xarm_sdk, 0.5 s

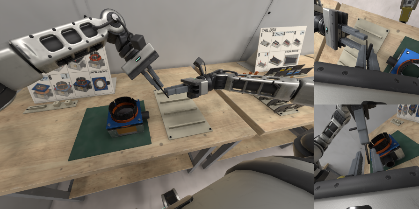R 381 -185 165, 11 99 -4, 90 -12 -42, 22. L 398 -151 188, -42 -49 -76, -11 86 -49, 5. Base. Head -22 45. Camera 115 -31 401, 65 -27 -71, -38 -93 0
right.set_servo_cartesian([381.4, -185.3, 165.4, -96.1, -65.3, -0.9])
right.set_gripper_position(167)
left.set_servo_cartesian([398.3, -151.2, 188.5, -147.2, -24.8, 172.4])
left.set_gripper_position(35)
base.move(0.0, 0.0, 0.0)
head.move(-22.2, 45.0)

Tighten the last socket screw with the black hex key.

right.set_servo_cartesian([376.3, -230.9, 166.2, -96.2, -65.3, -0.9])
left.set_servo_cartesian([398.2, -151.3, 188.7, -147.1, -24.7, 172.4])
left.set_gripper_position(0)
head.move(-22.0, 45.0)
